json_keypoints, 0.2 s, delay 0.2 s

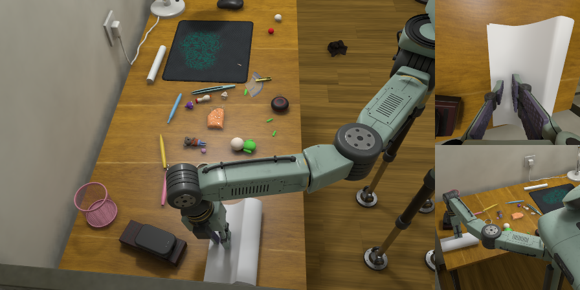R 706 422 22, -24 0 -97, -97 2 24, 17. Camera 615 789 888, 12 -60 -79, -99 -11 -7
{"arm": {"points": [734.5, 421.9, 138.6, 724.2, 421.8, 17.6, 688.1, 422.7, 26.4]}}

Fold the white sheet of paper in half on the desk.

{"arm": {"points": [757.6, 399.8, 132.4, 725.0, 400.7, 13.8, 677.7, 402.2, 38.9]}}
